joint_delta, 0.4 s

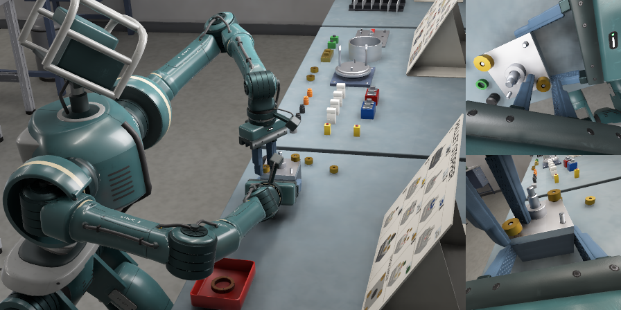R joints 84 11 -102 94 -37 10 -63, 398 218 28, -4 96 -29, 100 5 0, 84. L joints -50 126 61 123 111 -82 -151, 367 216 70, 0 0 -100, -54 -84 0, 30. Torso joints 279. Base. Camera 798 -1342 943, -28 84 -46, 96 28 -7

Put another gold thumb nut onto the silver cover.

R500500500501499500499490 L504501500499504498511500 B500500500
